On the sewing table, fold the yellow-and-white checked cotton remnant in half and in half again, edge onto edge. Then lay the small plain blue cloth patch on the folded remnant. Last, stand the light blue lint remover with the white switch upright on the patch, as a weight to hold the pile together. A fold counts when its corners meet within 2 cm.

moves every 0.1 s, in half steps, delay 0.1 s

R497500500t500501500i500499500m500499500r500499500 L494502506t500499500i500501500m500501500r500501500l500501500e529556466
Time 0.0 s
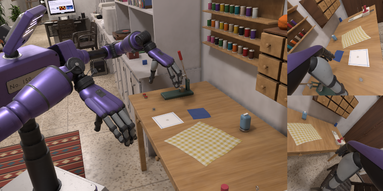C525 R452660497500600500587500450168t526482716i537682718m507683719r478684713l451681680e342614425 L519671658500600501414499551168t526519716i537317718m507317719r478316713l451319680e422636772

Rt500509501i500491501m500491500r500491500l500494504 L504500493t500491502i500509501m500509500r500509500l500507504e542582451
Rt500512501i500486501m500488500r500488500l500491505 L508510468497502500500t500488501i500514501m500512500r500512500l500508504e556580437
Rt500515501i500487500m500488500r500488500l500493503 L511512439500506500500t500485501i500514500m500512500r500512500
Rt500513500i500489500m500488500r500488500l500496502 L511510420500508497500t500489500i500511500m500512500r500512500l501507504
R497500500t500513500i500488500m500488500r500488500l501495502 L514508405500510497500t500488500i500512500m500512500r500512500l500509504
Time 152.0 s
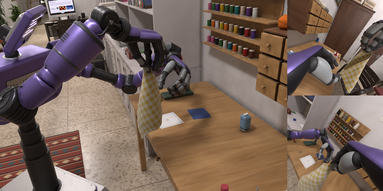C525 R497597534518597516572476565000t522572718i537593721m507595720r478588713l451591691e368599461 L518640568442547434425500566039t526450717i536386719m507386719r478385713l452381691e455681693

hold
hold
hold
hold
hold
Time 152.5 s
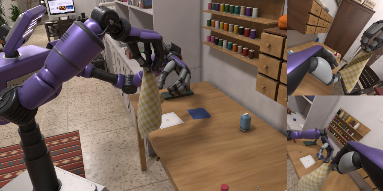C525 R497597534518597516572476565000t522572718i537593721m507595720r478588713l451591691e368599461 L518640568442547434425500566039t526450717i536386719m507386719r478385713l452381691e455681693

hold
hold
hold
hold
hold
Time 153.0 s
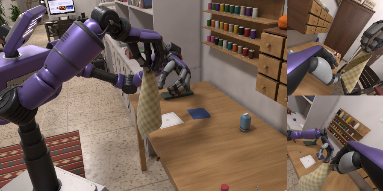C525 R497597534518597516572476565000t522572718i537593721m507595720r478588713l451591691e368599461 L518640568442547434425500566039t526450717i536386719m507386719r478385713l452381691e455681693

hold
hold
hold
hold
hold
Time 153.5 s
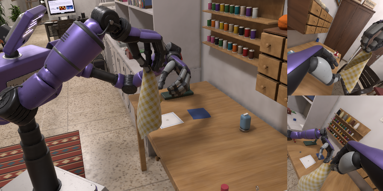C525 R497597534518597516572476565000t522572718i537593721m507595720r478588713l451591691e368599461 L518640568442547434425500566039t526450717i536386719m507386719r478385713l452381691e455681693

hold
hold
hold
hold
hold
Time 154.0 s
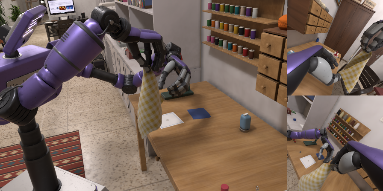C525 R497597534518597516572476565000t522572718i537593721m507595720r478588713l451591691e368599461 L518640568442547434425500566039t526450717i536386719m507386719r478385713l452381691e455681693

hold
hold
hold
hold
hold
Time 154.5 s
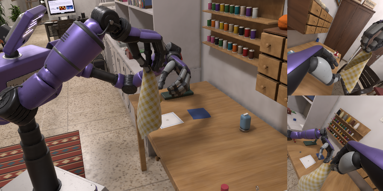C525 R497597534518597516572476565000t522572718i537593721m507595720r478588713l451591691e368599461 L518640568442547434425500566039t526450717i536386719m507386719r478385713l452381691e455681693

hold
hold
L489504491
L482512481
L474520473
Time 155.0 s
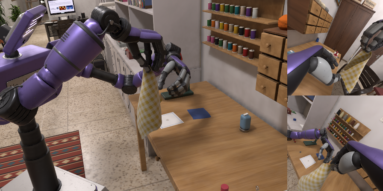C525 R497597534518597516572476565000t522572718i537593721m507595720r478588713l451591691e368599461 L517640567442547434425500566039t526450717i536386719m507386719r478385713l452381691e454681693

L471522470
L469524466
L469524466
L471520470
L476516476
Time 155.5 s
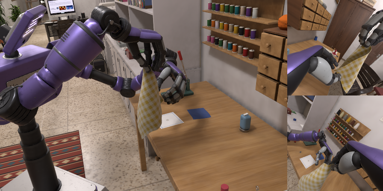C525 R497597534518597516572476565000t522572718i537593721m507595720r478588713l451591691e368599461 L510646558442547434425500566039t526450717i536386719m507386719r478385713l452381691e452687691

L483512483
L487510487
L492504494
hold
hold
